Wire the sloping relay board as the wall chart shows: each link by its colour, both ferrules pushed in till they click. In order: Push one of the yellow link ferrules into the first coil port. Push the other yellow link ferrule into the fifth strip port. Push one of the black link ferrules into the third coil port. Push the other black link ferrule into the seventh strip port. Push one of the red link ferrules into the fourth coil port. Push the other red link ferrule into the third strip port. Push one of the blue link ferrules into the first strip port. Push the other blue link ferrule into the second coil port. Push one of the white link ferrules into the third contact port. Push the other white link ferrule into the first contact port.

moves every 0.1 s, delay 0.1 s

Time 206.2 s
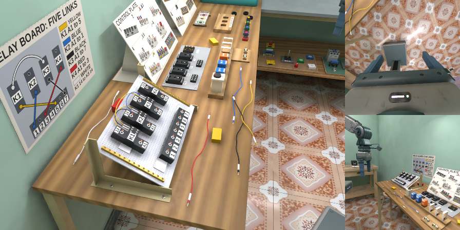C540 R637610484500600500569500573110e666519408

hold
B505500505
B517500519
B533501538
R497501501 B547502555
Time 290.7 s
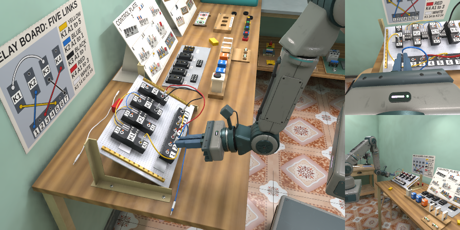C540 R497654397407529522523500597005e574552389

R497507501
R500502500
hold
hold
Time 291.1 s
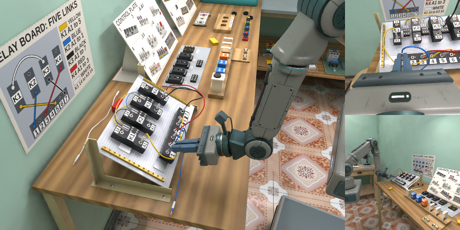C540 R496658397407530523524500597005e571555389

R500500500
hold
hold
hold
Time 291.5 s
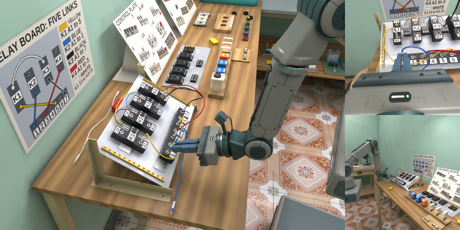C540 R496658397407530523524500597005e571555389

hold
R500501501
R499503501
R498505501
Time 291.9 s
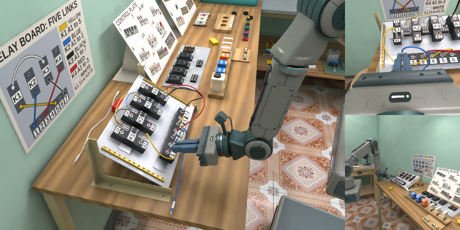C540 R496658397407530523524500597005e571555389

R497505501
R497505501
R497504501
R497505501
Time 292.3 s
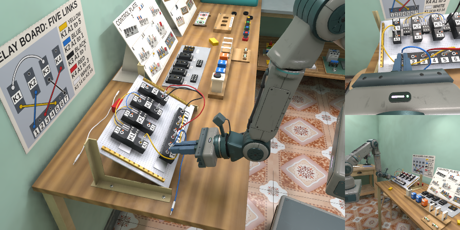C540 R495660398407529523524500597005e569557389

R497505501
R497505501
R497505501
R497505501
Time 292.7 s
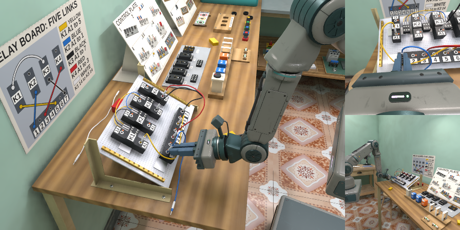C540 R494662398407530523524500597005e568559389

R500500500
R499500500
hold
hold
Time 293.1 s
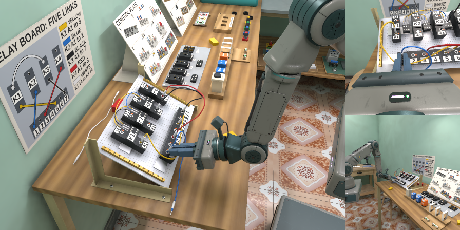C540 R494663398407529523524500597005e568560389

hold
hold
hold
R500499500
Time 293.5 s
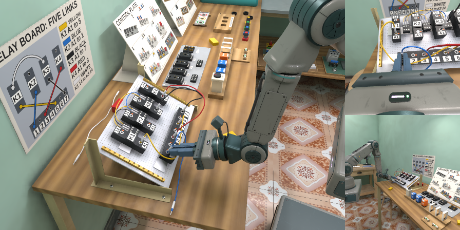C540 R494663398407529523524500597005e568560389

R500498500
hold
hold
hold
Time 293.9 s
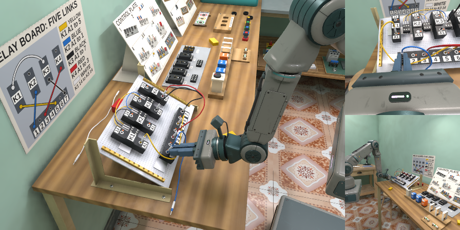C540 R494663398407530523524500597005e568559389

R500500500500500500500
hold
hold
hold
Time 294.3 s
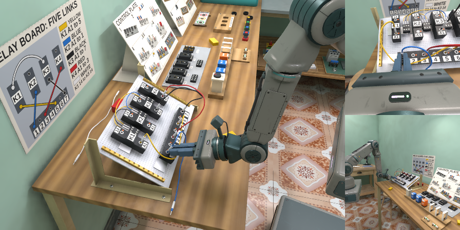C540 R494663398407530523524500597005e568559389

hold
hold
hold
hold
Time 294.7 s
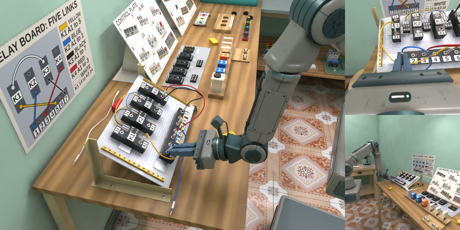C540 R494663398407530523524500597005e568559389

R500500500500500500514
R500500500500500500512
hold
hold
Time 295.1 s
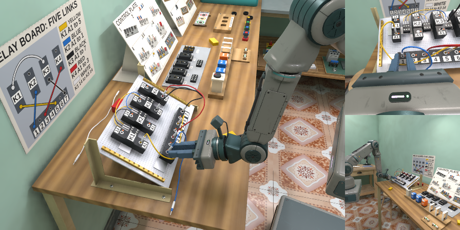C540 R494663398407530523524500597018e568559389

R502498500
R509489498
R518478496
R527468494499499500500
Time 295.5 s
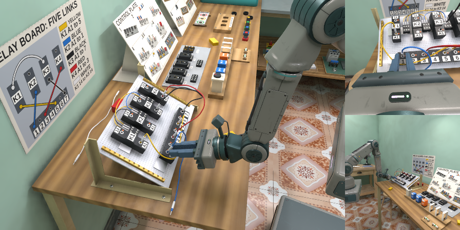C540 R494662398407530523524500597017e569558389

R531464492495497499500
R529466491485497498500
R524471492474498497500
R518478493468499495500
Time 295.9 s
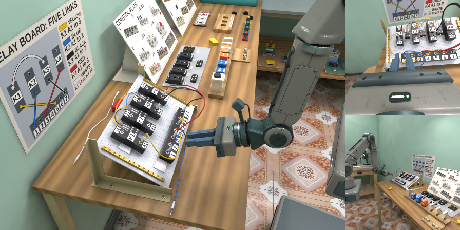C540 R507647394407533517521509597017e582542392

R514483492466500493519
R510488488466501490500
R507494484467502487500
R500502482470504485500
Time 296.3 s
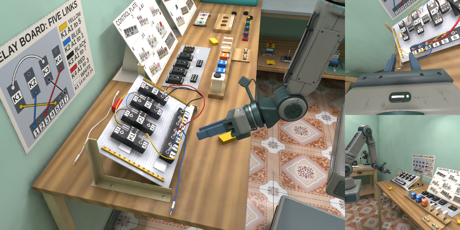C540 R513640390411546498524550583036e595531404

R494510482472506482500
R490515482474508479500
R488517483476510477500
R487518484477512476500
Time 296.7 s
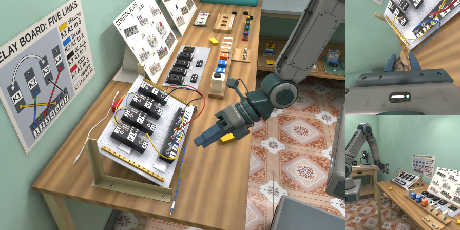C540 R512643383424563483546570554036e597530411

R486519486478513476500
R487519488479513476500
R488518488479513476500
R489517489479513476500
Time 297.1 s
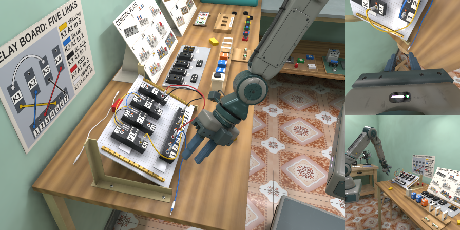C540 R506651377445579473577561521036e589536418

R489517490478513477500
R489518490478512477500
R489519489478511477500
R488523488480510479500
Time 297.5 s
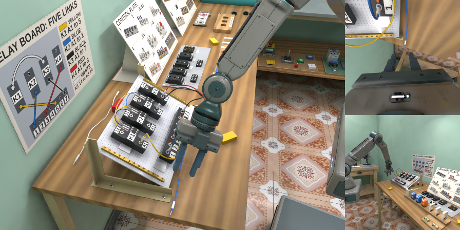C540 R501658372467583455594532490036e578548425

R489527487483508482500
R492527489489505488500
R496522492494502494500
R499512496498500498500
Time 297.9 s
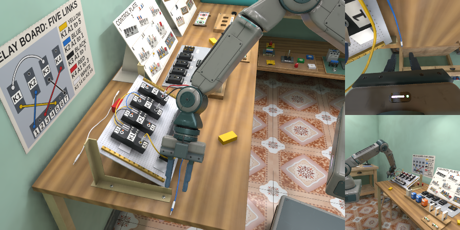C540 R497668367482577439597502474036e567564430

R499504499
hold
hold
hold
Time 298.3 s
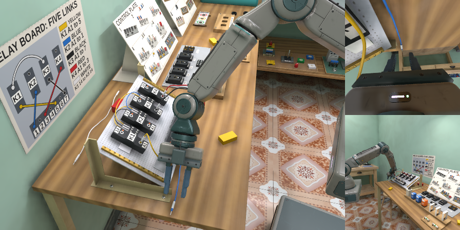C540 R497672366483576438597500474036e566567430

R499508496500500500477
R498515492500499500500
R497518492
R498515494
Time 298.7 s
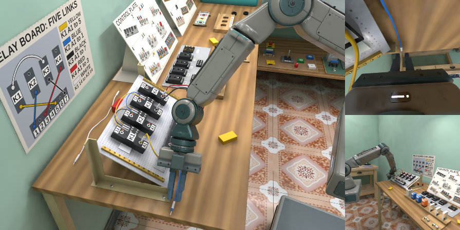C540 R496676364484576438597500475013e564570429

R500511497
R500507499
R499503500
R500501500
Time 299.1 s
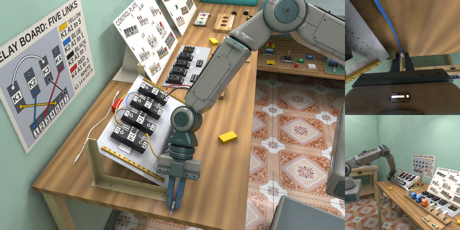C540 R496680363484576438597500475013e562574428

hold
R500501500500500500487
Re500502503
hold
hold
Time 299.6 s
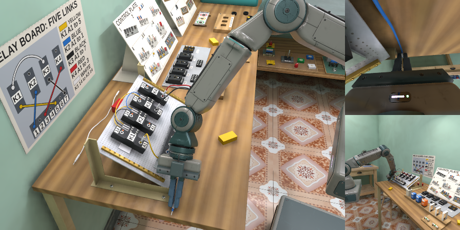C540 R496680363484576438597500475004e562574429

hold
hold
R500489501501499501500
R501476502503498503500
R504462504507496505500
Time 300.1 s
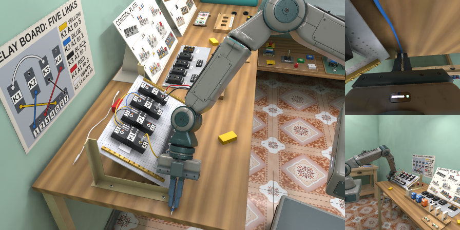C540 R496679363484577438597501476005e562573429

R509455507511494504500
R510449515519494502500
R509447524526495499500
R504451535530500497500
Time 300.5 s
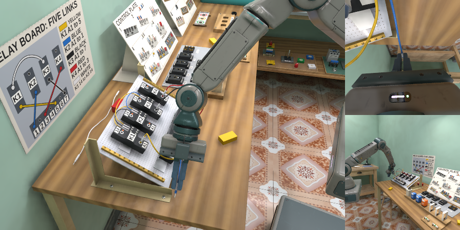C540 R498661367483585450598510483005e571554420

R498459544532506495500e523473453
R493469547532510495500e513488458
R491477546533512497500e504499459
R489484541533513499500
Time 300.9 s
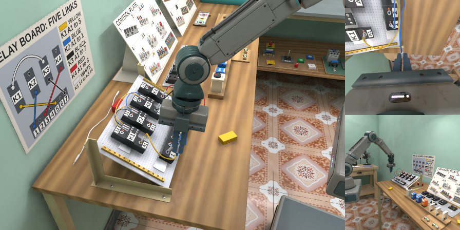C540 R498644383487599490598511483005e581542400

R488488538533513501500
R487492535533513503500
R487495532533512504500
R485499531533511506500
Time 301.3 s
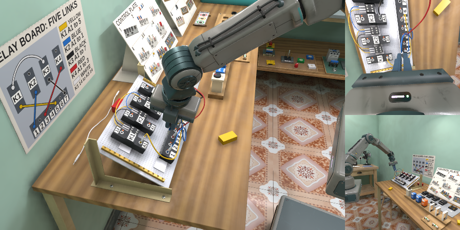C540 R494638399489592537593522472005e579546384

R483504530533510507500
R480512527528507506500
R479519521522504505500
R482522515514501503500
